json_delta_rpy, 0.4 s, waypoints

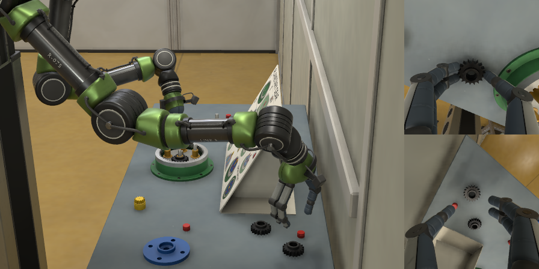R 728 -265 101, 0 0 -100, -70 -71 0, 58, tips 0 -38 146, 12 37 147, -12 37 147. L 340 278 29, 0 0 -100, 54 -84 -1, 40, tips 0 29 145, 12 -28 146, -12 -28 147. Base. Camera 748 -1570 852, -16 91 -39, 99 16 -2

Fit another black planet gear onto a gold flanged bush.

{"right": {"position": {"x": -0.2, "y": -0.1, "z": -0.1}, "grip": 0.47, "thumb": {"thumb_x": 0.0, "thumb_y": 0.4, "thumb_z": 0.0}, "index": {"index_x": 0.0, "index_y": -0.3, "index_z": 0.1}, "middle": {"middle_x": 0.0, "middle_y": 0.4, "middle_z": 0.0}}, "left": {"position": {"x": 2.4, "y": -2.6, "z": 58.3}, "rotation": {"roll": 0.0, "pitch": 0.0, "yaw": -0.5}, "grip": 0.20, "thumb": {"thumb_x": 0.0, "thumb_y": -10.1, "thumb_z": -3.0}, "index": {"index_x": 0.0, "index_y": 8.9, "index_z": -1.9}, "middle": {"middle_x": 0.0, "middle_y": 10.0, "middle_z": -2.0}}, "base": {"forward": 0.1, "left": 0.1, "turn_left": 0.0}}
